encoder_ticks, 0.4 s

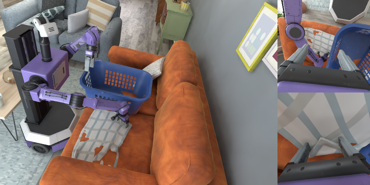R joints 95 5 50 43 -33 -71 -7, 674 -88 28, 8 11 -99, -82 57 -1, 90. L joints 135 22 93 90 101 110 -139, 378 -34 465, 0 -31 -95, 0 95 -31, 94. Torso joints 400. Camera 713 -1031 1202, 3 76 -65, 98 13 18
3128,2100,2614,2539,1673,1241,1966,90,3580,2299,3112,3069,3199,3299,466,94,400

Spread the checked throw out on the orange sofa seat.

3129,2102,2618,2537,1680,1234,1964,90,3581,2298,3112,3068,3200,3300,465,94,400
